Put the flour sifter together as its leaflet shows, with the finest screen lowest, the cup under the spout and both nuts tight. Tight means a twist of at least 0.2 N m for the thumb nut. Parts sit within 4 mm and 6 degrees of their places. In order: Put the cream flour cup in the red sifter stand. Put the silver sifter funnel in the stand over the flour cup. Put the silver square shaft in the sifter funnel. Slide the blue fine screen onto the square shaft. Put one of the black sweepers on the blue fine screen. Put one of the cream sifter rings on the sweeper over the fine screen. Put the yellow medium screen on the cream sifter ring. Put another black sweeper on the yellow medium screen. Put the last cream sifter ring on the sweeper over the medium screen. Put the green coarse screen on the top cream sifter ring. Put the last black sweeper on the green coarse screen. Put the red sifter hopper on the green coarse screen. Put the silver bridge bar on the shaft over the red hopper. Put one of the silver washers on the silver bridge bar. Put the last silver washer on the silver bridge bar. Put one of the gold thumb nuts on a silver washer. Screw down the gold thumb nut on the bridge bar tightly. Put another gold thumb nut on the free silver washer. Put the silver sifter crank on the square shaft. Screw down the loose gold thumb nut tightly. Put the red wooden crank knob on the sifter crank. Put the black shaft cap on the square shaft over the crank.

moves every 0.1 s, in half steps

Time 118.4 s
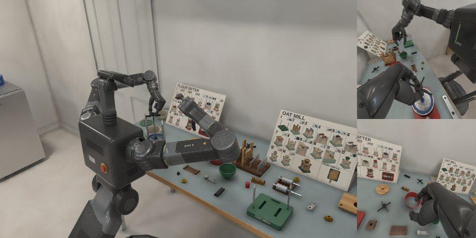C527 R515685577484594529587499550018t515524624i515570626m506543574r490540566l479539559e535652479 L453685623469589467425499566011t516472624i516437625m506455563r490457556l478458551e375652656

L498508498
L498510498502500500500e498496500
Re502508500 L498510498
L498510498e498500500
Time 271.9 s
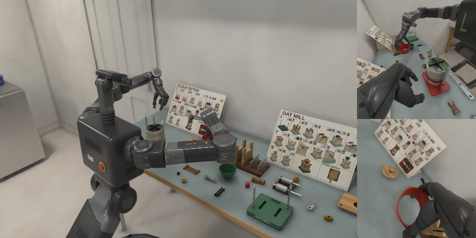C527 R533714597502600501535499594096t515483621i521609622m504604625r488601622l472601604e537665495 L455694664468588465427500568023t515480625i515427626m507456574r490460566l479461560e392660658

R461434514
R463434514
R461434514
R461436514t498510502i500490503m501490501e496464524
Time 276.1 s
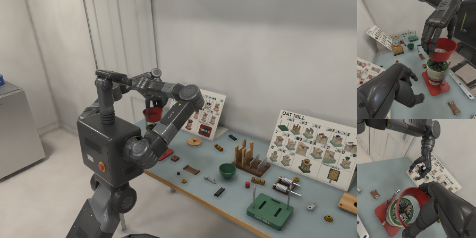C527 R453683623498600499535502594096t516483621i521609622m504604626r487601622l472601604e508631549 L455694664468588465426501568023t515480625i515427626m507456574r490460566l479461560e392661658

R501538496
R499536496
R501532496
R498524498
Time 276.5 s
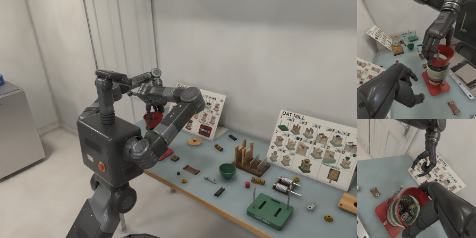C527 R453690623498600499535502594096t516483621i521609622m504604626r487601622l472601604e509635551 L455694664468588465426501568023t515480625i515427626m507456574r490460566l479461560e392661658

R498518498
R501512496
R501506496
hold
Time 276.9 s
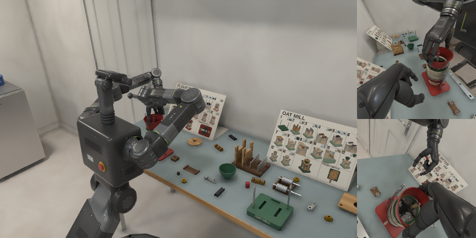C527 R452693623498600499535502594096t516483621i521609622m504604626r487601622l472601604e509636551 L455694664468588465426501568023t515480625i515427626m507456574r490460566l479461560e392661658

Ri498489503m501491501r502496501
hold
hold
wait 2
R501498496
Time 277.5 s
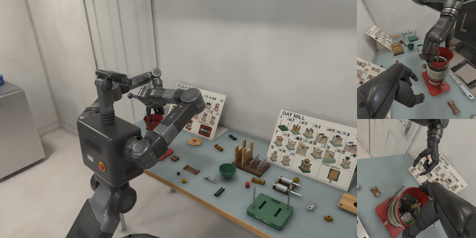C527 R452693623498600499535502594096t516483621i521609622m504604626r488601622l472601604e509636551 L455694664468588465426501568023t515480625i515427626m507456574r490460566l479461560e392661658

R503498494
hold
hold
hold
R498498498
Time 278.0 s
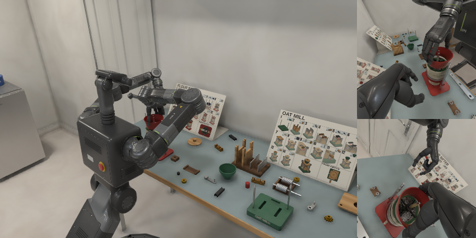C527 R453693623498600499535502594096t516483621i521609622m504604626r488601622l472601604e509636551 L455694664468588465427501568023t515480625i515427626m507456574r490460566l479461560e392661658

R498500500
R498504500500500498500
R498506500
R498504498
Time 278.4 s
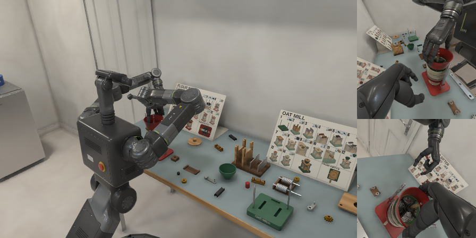C527 R452694623499600499534501594096t516483621i521609622m504604626r488601622l472601604e509637552 L455694664468588465427501568023t515480625i515427626m507456574r490460566l479461560e392661658

R500504498
R500502498502500498500
R500502498
Ri499490503r500495501
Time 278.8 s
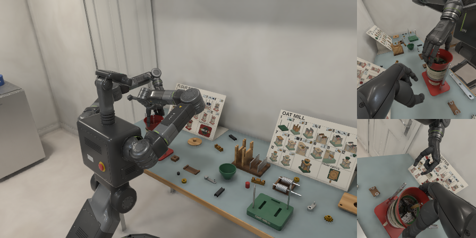C527 R452695624499600500535500594096t516483621i521609622m504604626r488601622l472601604e508637552 L455694664468588465426501568023t515480625i515427626m507456574r490460566l479461560e392661658

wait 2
R499498496
R499500496
R501502496
R501504496
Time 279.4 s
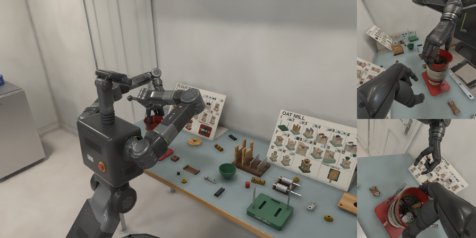C527 R452696623499600500535500594096t516483621i521609622m504604626r488601622l472601604e508637552 L455694664468588465426501568023t515480625i515427626m507456574r490460566l479461560e392661658

R501504496
R499504496
R499504496
R500504498
